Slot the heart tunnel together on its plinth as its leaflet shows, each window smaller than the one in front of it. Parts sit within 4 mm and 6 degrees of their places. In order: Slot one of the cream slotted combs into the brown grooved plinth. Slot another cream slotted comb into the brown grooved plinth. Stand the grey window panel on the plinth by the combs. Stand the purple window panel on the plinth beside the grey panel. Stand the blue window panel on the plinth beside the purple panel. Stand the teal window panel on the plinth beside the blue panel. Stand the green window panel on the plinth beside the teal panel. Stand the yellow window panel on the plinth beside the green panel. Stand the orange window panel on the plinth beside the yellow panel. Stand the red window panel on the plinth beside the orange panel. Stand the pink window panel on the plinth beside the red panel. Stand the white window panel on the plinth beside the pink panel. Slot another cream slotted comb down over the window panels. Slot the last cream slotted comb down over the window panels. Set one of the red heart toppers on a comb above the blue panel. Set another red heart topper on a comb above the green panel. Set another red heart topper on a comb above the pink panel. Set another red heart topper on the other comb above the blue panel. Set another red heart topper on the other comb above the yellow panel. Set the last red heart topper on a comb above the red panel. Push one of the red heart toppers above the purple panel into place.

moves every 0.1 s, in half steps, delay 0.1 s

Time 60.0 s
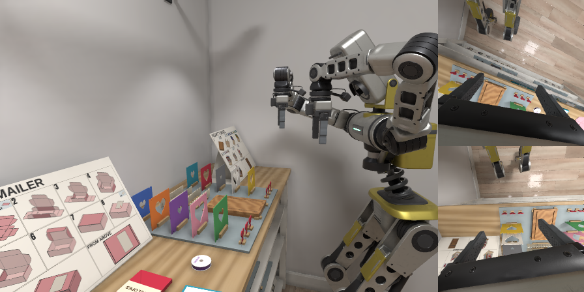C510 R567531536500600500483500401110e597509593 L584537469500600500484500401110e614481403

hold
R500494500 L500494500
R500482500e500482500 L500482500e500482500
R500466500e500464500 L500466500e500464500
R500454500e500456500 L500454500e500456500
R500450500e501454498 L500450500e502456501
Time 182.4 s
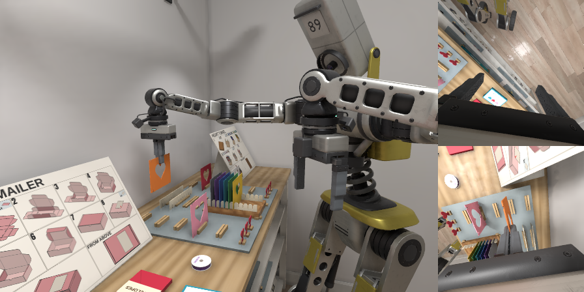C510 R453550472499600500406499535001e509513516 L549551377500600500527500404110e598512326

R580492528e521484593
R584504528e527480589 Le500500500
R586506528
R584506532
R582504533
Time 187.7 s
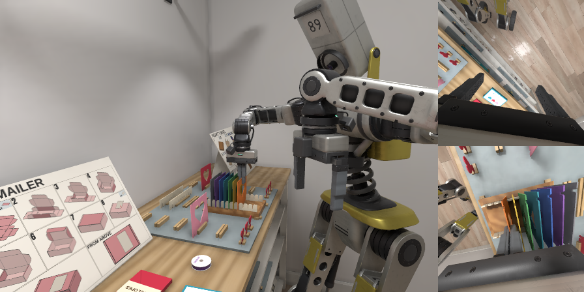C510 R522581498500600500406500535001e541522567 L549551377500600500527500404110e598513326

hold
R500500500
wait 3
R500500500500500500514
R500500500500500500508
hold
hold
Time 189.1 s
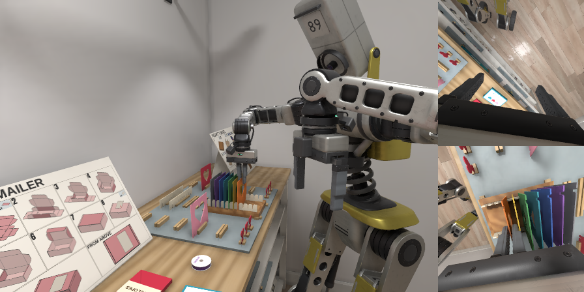C510 R522581498500600500406500535008e541522567 L549551377500600500527500404110e598513326

R500476500
R500468500
R502466501
R500472500
R499486502
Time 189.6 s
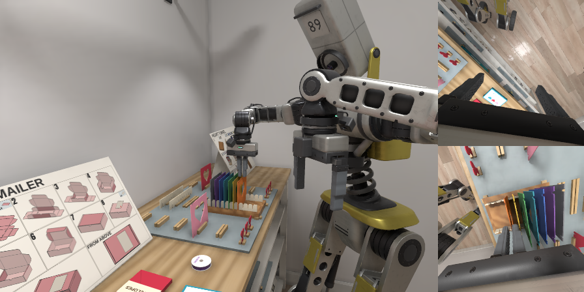C510 R522573498499600500406500535008e541519568 L549551377500600500527500404110e598513326

hold
R500500500
hold
R498500504501500498516
R492500514503500499500
R486498526505500498500
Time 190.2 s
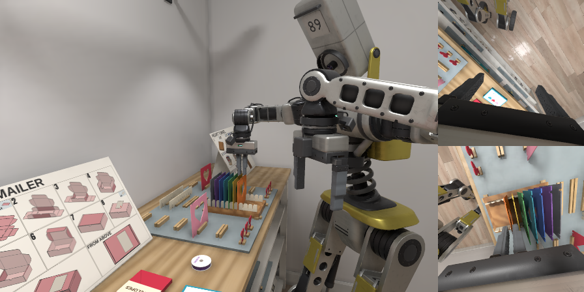C510 R521573499500600501406500535024e541519568 L549551377500600500527500404110e598513326

R479496541511500496500
R470494555513500495500
R461494570513500495500
R457494579513500495500
R457496579511500496500
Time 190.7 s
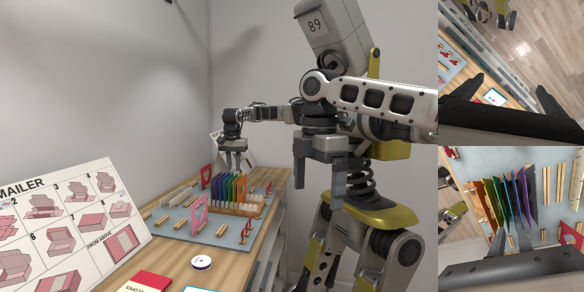C510 R512571516505599512406500535024e546518571 L549551377500600500527500404110e598513326

R456498577
R456500577
R457500579502500501500
R456502581
R456502581
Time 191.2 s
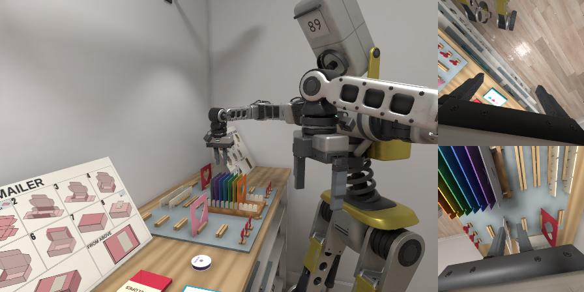C510 R500571538506599514406500535024e553516575 L549551377500600500527500404110e598513326

R457500579
R459498576
R457500575
R457508575
R460520572
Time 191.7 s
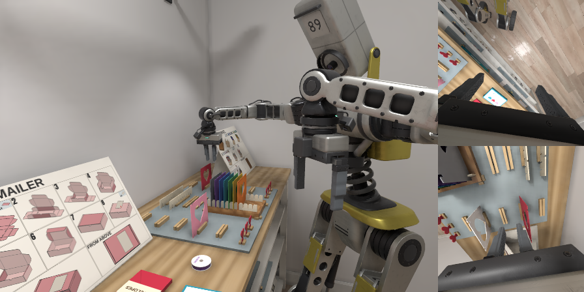C510 R488572559506599514406500535024e553516575 L549551377500600500527500404110e598513326

R468534560
R482548534
R494554508
R498544499
R501530498
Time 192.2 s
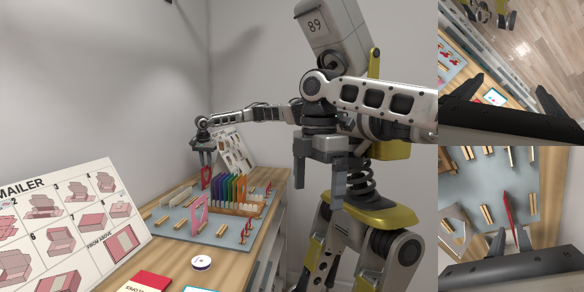C510 R483584567506599515406500535024e550519573 L549551377500600500527500404110e598513326

R501518498
R501510498
R500504500
R500502500
hold
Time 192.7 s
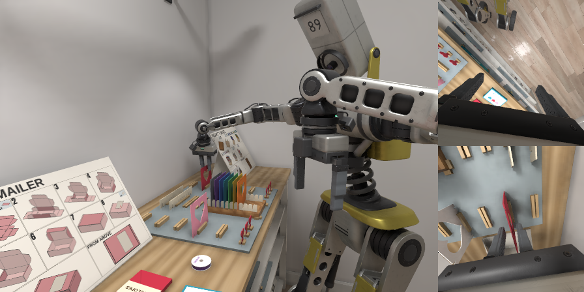C510 R483586567505599515406500535024e550519573 L549551377500600500527500404110e598513326

hold
R500500500500500500476
hold
hold
hold
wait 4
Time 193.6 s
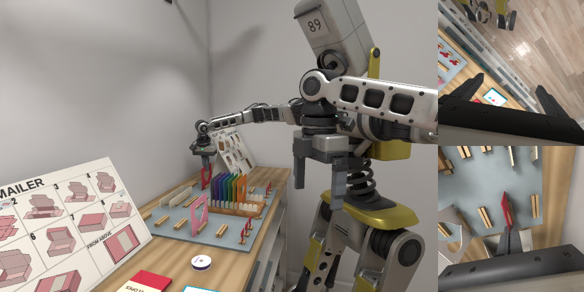C510 R483586567506599515406500535001e550519573 L549551377500600500527500404110e598513326

R500494500
R501486498
R501478498
R502468501
R501452503
R499436502
